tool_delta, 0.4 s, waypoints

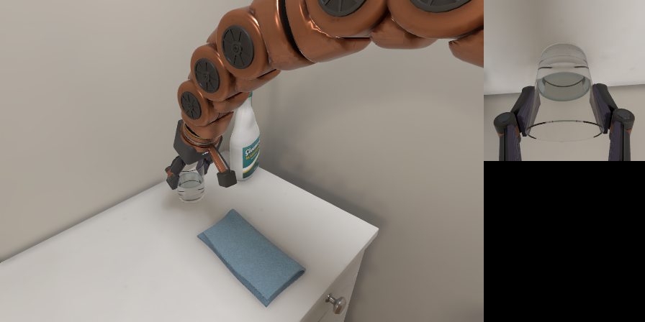R -113 371 534, -30 89 34, -75 0 -66, 60. Camera 1326, 0 54 84, 100 1 0

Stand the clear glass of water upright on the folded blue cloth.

R609496446500502500491
